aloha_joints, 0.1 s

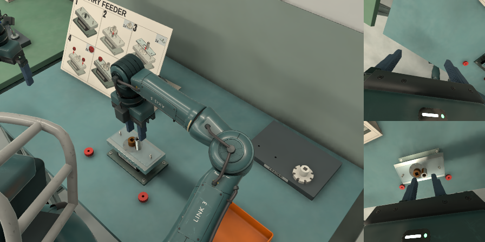R joints 115 15 -90 86 -66 98 -86, 434 -17 140, 0 0 -100, -37 -93 0, 36. L joints -31 133 36 77 126 -95 13, 473 396 179, 0 0 -100, 0 -100 0, 110. Torso joints 255. Base. Camera -116 -350 874, 63 23 -74, 35 -94 0
[-0.546, 2.326, 0.630, 1.337, 2.194, -1.654, 0.227, 1.00, 2.010, 0.270, -1.576, 1.495, -1.153, 1.713, -1.506, 0.33, 0.255, 0.000, 0.000, 0.000]

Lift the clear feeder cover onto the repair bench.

[-0.546, 2.326, 0.630, 1.337, 2.194, -1.654, 0.227, 1.00, 2.001, 0.275, -1.580, 1.505, -1.160, 1.705, -1.505, 0.35, 0.254, 0.000, 0.000, 0.000]
